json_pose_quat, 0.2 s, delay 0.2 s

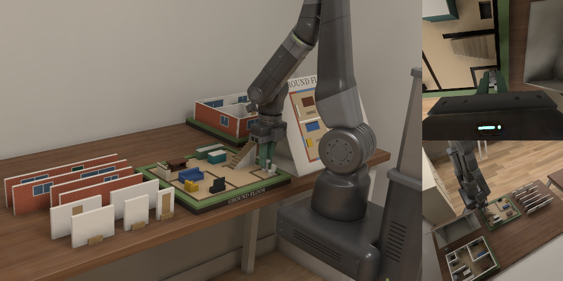R 328 6 854, -1 0 -100, -1 -100 0, 15. Base. Camera -666 1121 1460, 70 -63 -35, -65 -76 6
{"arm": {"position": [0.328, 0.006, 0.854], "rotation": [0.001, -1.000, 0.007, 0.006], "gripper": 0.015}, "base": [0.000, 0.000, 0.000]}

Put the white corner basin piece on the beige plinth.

{"arm": {"position": [0.329, 0.003, 0.852], "rotation": [-0.001, -1.000, 0.007, 0.002], "gripper": 0.006}}
